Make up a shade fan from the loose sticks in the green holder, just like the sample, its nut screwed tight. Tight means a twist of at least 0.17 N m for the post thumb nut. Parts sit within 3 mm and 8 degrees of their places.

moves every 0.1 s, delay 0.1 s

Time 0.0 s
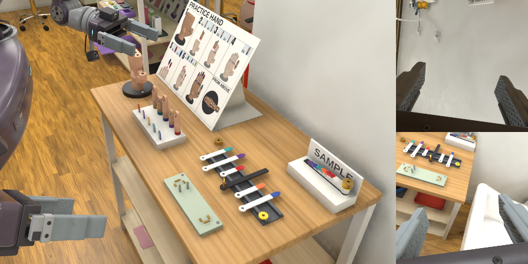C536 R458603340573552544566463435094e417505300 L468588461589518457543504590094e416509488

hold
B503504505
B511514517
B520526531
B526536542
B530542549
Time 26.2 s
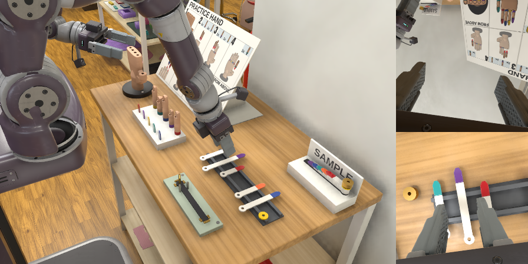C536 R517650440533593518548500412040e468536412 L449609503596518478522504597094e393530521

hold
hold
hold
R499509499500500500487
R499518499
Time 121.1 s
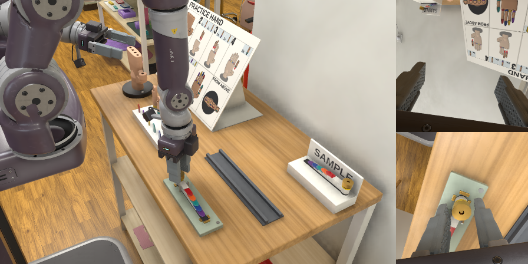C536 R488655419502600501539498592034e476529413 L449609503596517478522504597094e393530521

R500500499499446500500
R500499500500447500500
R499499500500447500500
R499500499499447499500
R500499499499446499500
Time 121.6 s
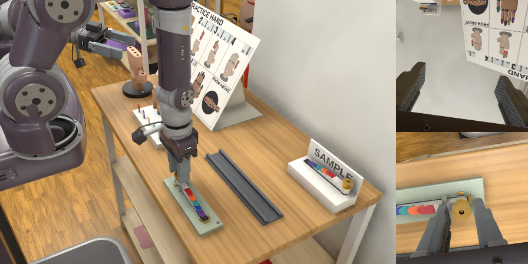C536 R488656419501600501441500581034e479529414 L449609503596518478522504597094e393530521

R499499499499447499500e501499501
R500499499500463500500e501500500
R500499499500485500500e500500500
Re499500501
R499500500500500500487e499501501
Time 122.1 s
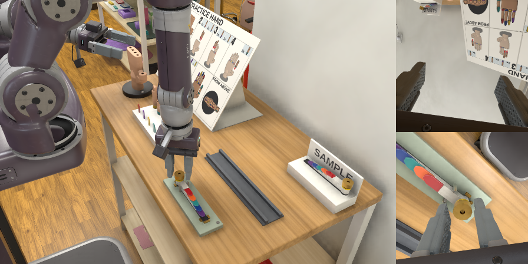C536 R488655419501600501402501518034e478529414 L449609503596517478522504597094e393530521

Re499500500
R499499499500501500490e499500500
R500500498500517500490e500500500
R500501498500538500490e502501500
R500501498501550500500e502501500
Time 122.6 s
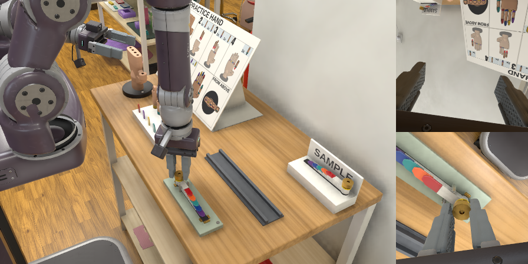C536 R488655419501600501404501527024e478529414 L449609503596517478522504597094e393530521

R500501498501553500500
R500501498501554501500
R500501498501554501500
R500501498501554501500
R500501498501554501500
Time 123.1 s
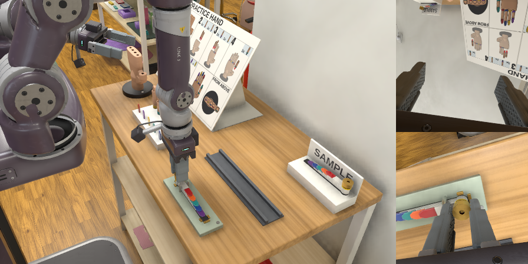C536 R488656419502600501460500592024e479529414 L449609503596517478522504597094e393530521

R500501498501554501500
R500501498501553500500
R500501498501554500500
R500501498501554500500
R500501498501554500500
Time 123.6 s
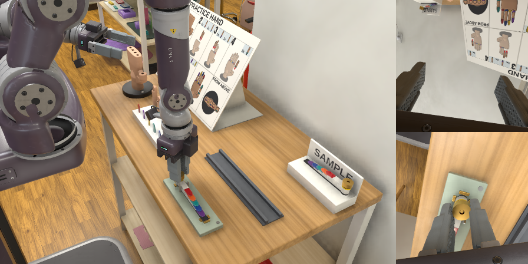C536 R488656419501600501564499577024e478529414 L449609503596517478522504597094e393530521

R500501498501554500500
R500501498500553500500
R501501498500554500500
R501501498501555500500
R501501498501554500500
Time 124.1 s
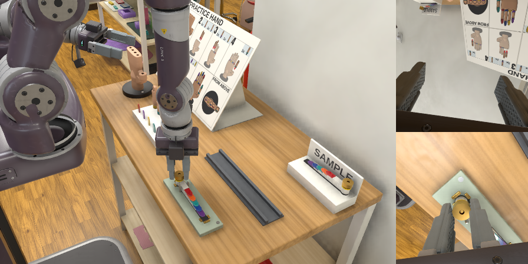C536 R488656419501600501599499486024e478529414 L449609503596517478522504597094e393530521

R501501498500547500500
R501501498500539500500
R500501498500535500500
R500501498500534500500
R500501497500524500500
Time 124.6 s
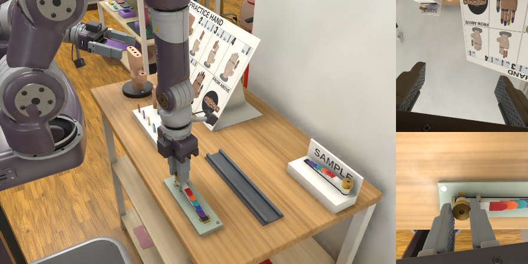C536 R488656419502600501557500418024e477529413 L449609503596517478522504597094e393530521

R501501497500511500500
hold
R501500498499501500500
hold
hold
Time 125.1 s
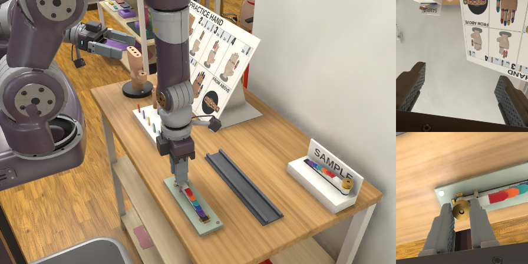C536 R488656419501600502538501408024e478529413 L449609503596517478522504597094e393530521

hold
R500499498500501499514
R500499498500500499510
R500499498499500500500
hold
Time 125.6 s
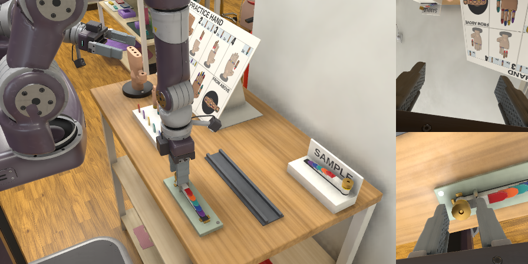C536 R488656419502600502538501408034e477529413 L449609503596517478522504597094e393530521

R500500500500497500500
R500500500500477500500
R499499500500456499500
R500499500500447499500
R500499500499446499500
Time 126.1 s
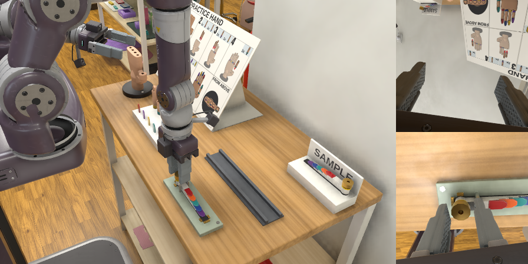C536 R488656419501600501567500425034e478529414 L449609503596518478522504597094e393530521

R499499500499446500500
R499499500499446500500
R500499499500447500500
R499499499500447500500
R500499500500446499500
